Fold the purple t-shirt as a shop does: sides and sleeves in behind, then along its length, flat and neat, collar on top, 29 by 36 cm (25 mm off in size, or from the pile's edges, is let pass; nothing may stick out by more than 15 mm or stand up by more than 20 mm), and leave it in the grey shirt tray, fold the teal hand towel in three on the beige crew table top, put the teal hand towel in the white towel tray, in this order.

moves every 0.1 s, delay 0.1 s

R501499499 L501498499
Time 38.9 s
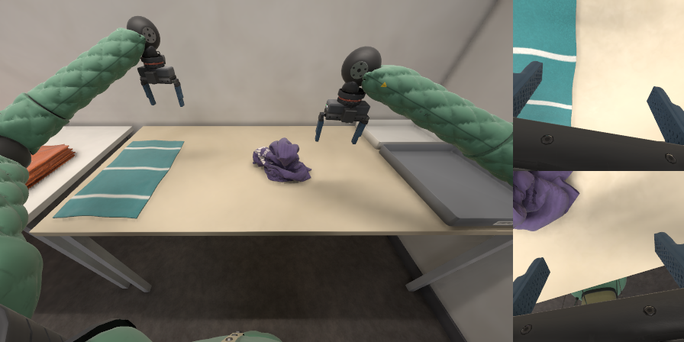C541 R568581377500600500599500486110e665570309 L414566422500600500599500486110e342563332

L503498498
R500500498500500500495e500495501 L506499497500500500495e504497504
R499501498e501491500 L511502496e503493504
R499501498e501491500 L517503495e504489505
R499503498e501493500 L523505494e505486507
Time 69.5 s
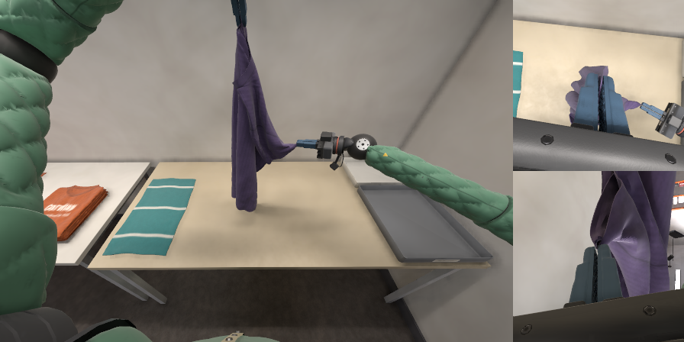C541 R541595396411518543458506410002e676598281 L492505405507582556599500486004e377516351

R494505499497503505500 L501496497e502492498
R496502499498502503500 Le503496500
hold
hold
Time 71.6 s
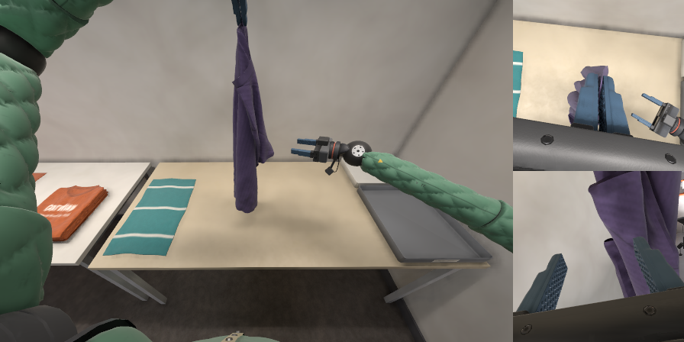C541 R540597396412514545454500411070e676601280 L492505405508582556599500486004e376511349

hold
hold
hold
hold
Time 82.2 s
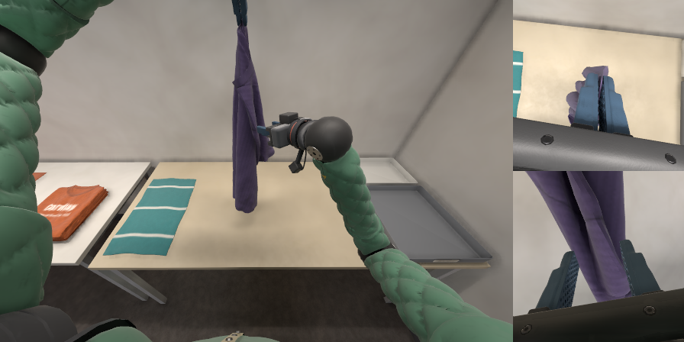C541 R509563370449531580416500446044e604651311 L492505405508582556599500486004e377511349

R498498503492497495500
hold
R500498499498500499503
hold
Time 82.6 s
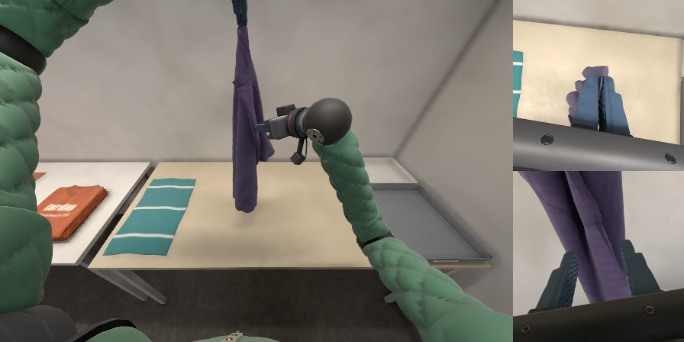C541 R508563371449541575417500444044e604644317 L493504404508582556599500486004e377511348

hold
R501499498500500500497
hold
hold
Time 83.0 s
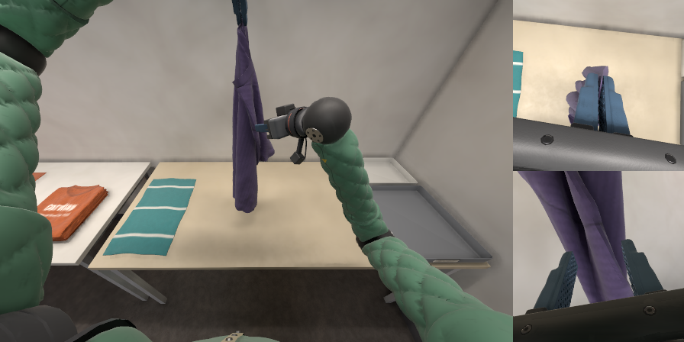C541 R508563371449542575417500444047e604644318 L493504405508582556599500486004e377511349

hold
hold
hold
R500498498
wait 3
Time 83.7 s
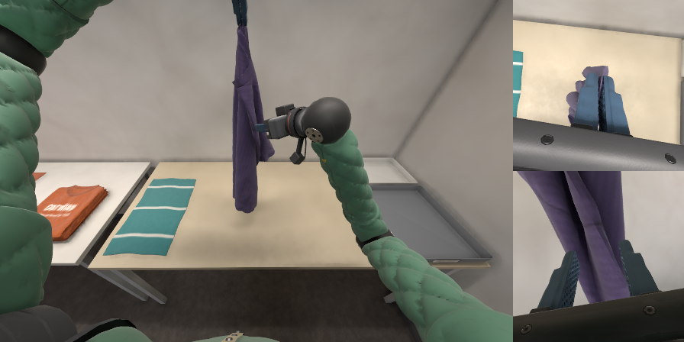C541 R507563371449542575417500444042e603644318 L493504405508582556599500486004e377511349

Re511496499
R501498498e527485501
Re539475503
Re541472502
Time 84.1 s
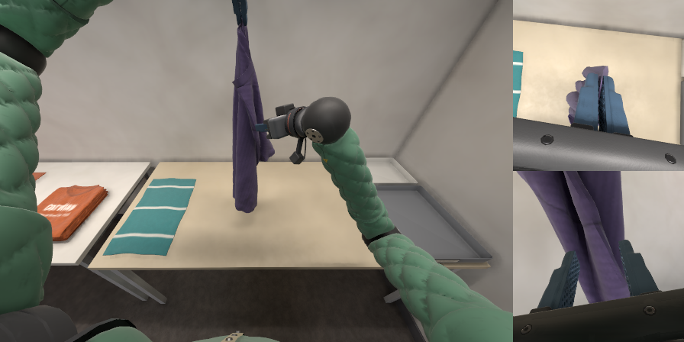C541 R507563371449542576417500444042e608641319 L493504405508582556599500486004e377511348

Re541468502
Re539467501
Re538467500
Re535466499
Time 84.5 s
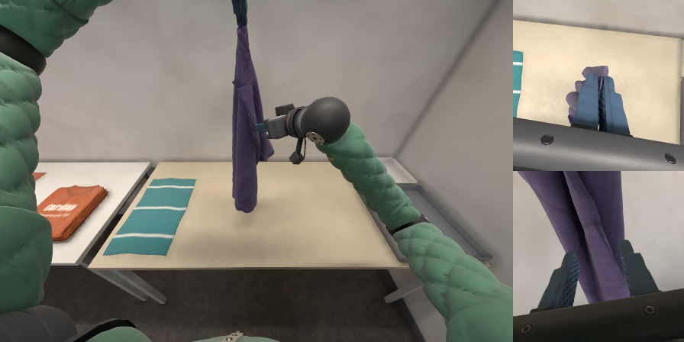C541 R507563371450542576417500445042e623627321 L492504404508582556599500486004e377511348

R501498498500499500500e533466498
Re532464497
Re530464497
Re528462497
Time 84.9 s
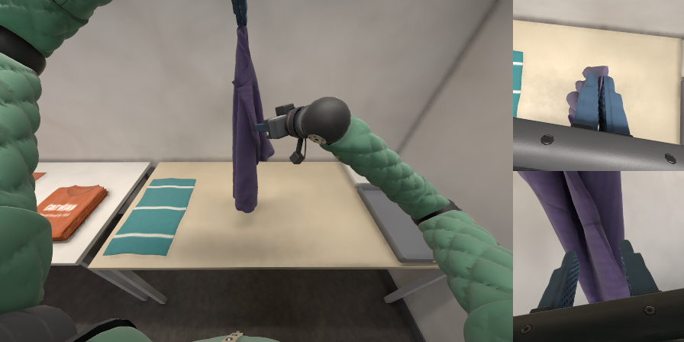C541 R507563371449541576417500444042e636612321 L492504404508582556599500486004e377511348

R500499498e526462497
Re523463496
Re521463496
Re521462495
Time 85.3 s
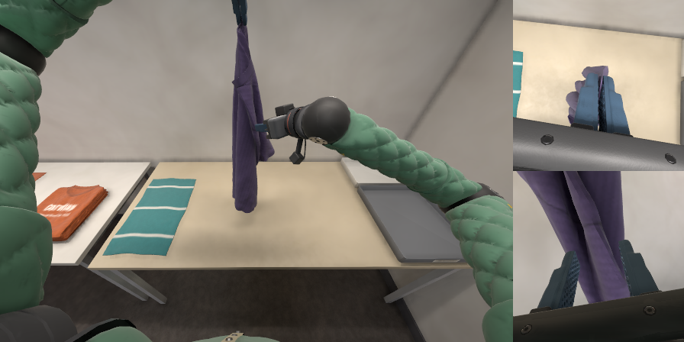C541 R507563371449541575417500444042e646596321 L492504404508582556599500486004e377511348

Re518464495
Re516463495
Re514464495
Re511464495
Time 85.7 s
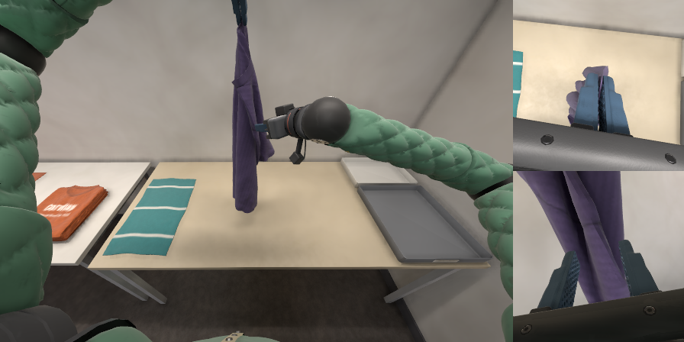C541 R507563371449541575417500444042e653579320 L492504404508582556599500486004e377511348

Re510472495
hold
hold
hold
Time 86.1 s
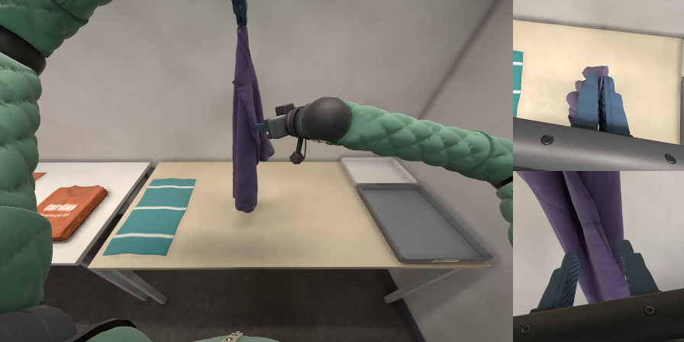C541 R507563371449541575417500444042e657567318 L492504404508582556599500486004e377511349

R499499500500503500500
R498500502499507499500
R495501504498512499500
R493502506497515499500e472495524
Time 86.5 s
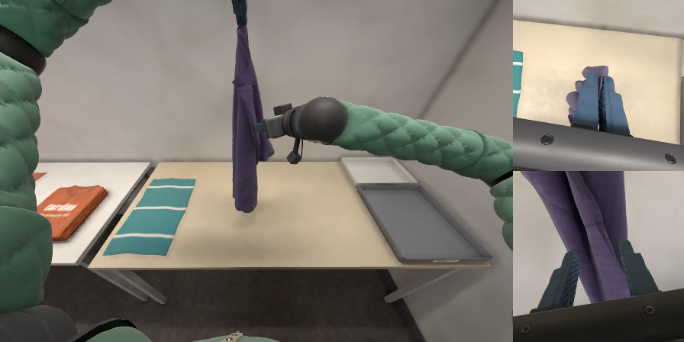C541 R507563372454542578414500449042e654568320 L492504405508582556599500486004e376511349

R491503507496517498500e466494528
R491502508496517498500e466495527
R492503508497514499500
R494503508499510499500
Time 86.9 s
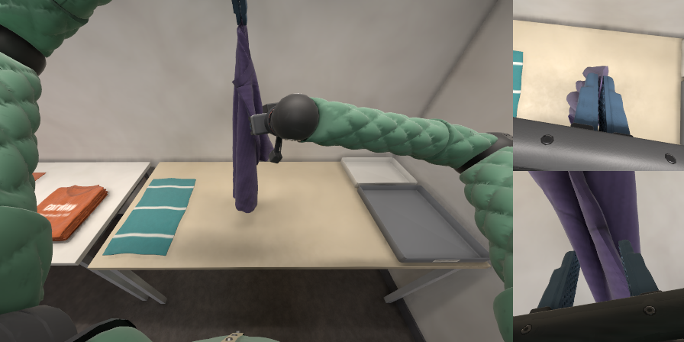C541 R504565376474547584405499470042e642565331 L492504404508582556599500486004e377511348

R496504508
R497504508500502500500
R498505511
R498507513
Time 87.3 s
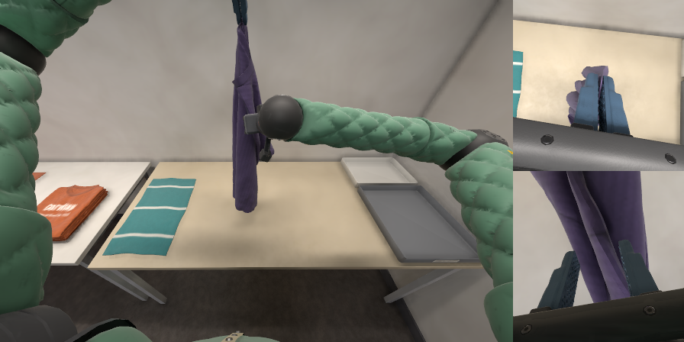C541 R502567380479548585403500477042e636565335 L493504404508582556599500486004e377511348

R497507513
R497507512
R498505509
R500503505
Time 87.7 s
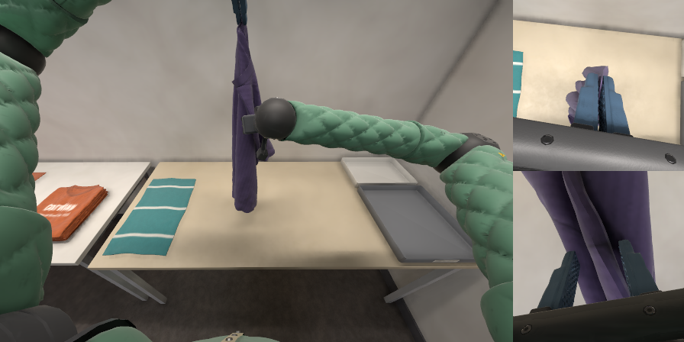C541 R500571386479548585403500477042e634568336 L492504404508582556599500486004e377511348

hold
hold
hold
hold
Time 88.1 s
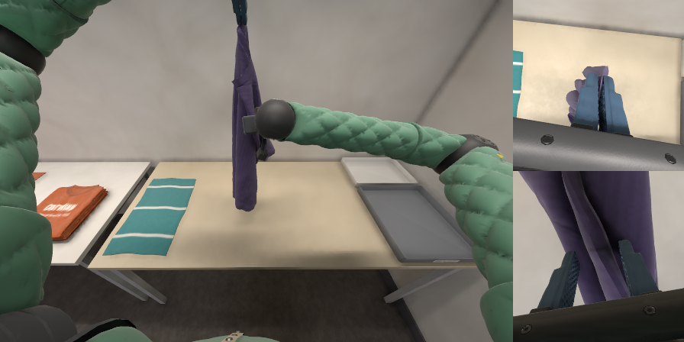C541 R500571387479548585403500477042e634569336 L492504404508582556599500486004e377511348

hold
hold
hold
hold
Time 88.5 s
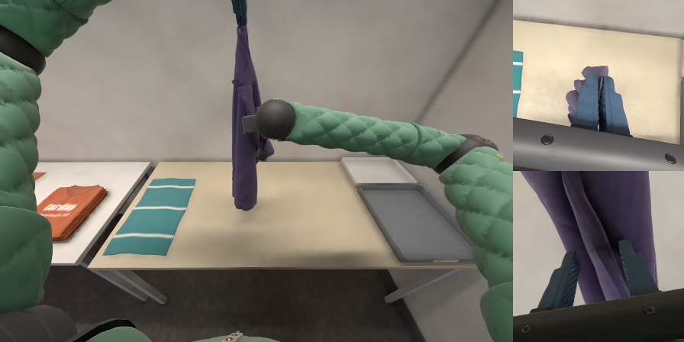C541 R500571387479548585403500477042e634569336 L492504404508582556599500486004e377511348

hold
hold
hold
hold
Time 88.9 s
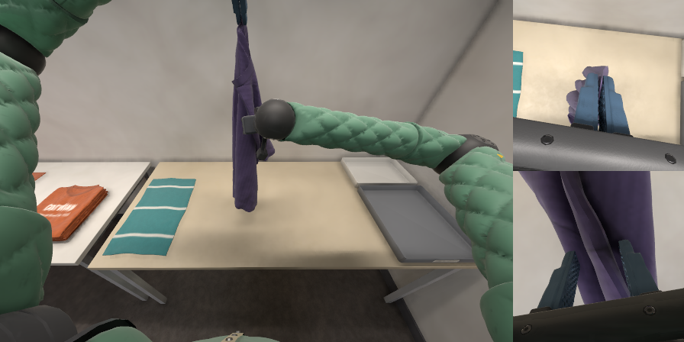C541 R500571387479548585403500477042e634568336 L492504404508582556599500486004e377511348

hold
hold
hold
hold
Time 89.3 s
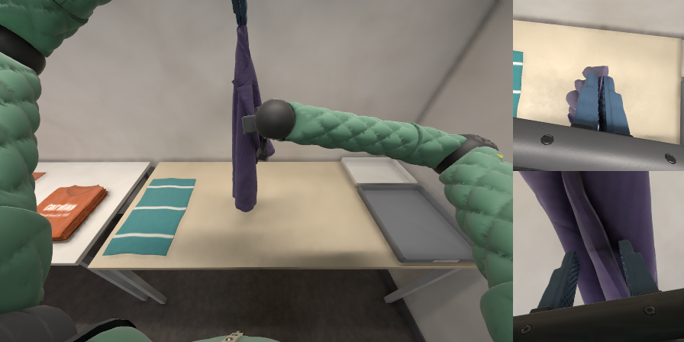C541 R500571387479548585403500477042e634568336 L492504404508582556599500486004e377511348

hold
hold
hold
hold
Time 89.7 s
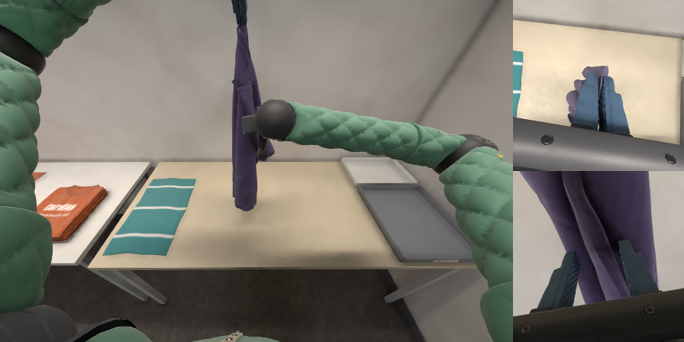C541 R500571387479548585403500477042e634568336 L492504404508582556599500486004e377511348

hold
hold
hold
hold
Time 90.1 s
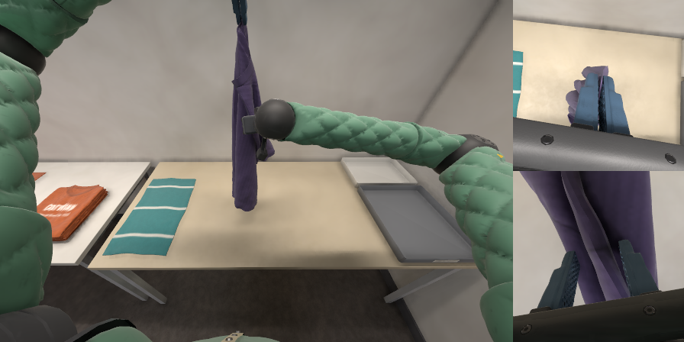C541 R500571387479548585403500477042e634568336 L492504404508582556599500486004e377511348

hold
hold
hold
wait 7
R500500500500500500497e502500499
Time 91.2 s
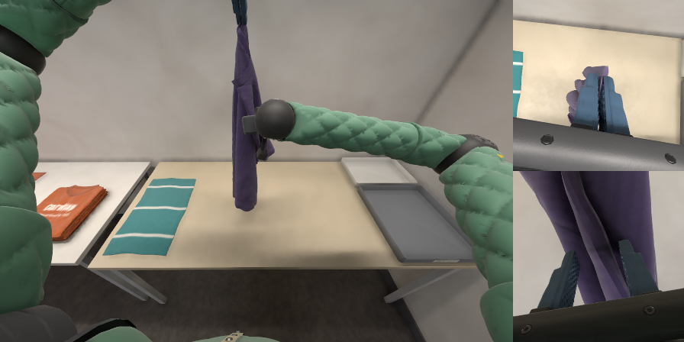C541 R500571387479548585403500477042e634568336 L492504404508582556599500486004e377511348

R499501501500500500504
R498502501
R498503501
hold
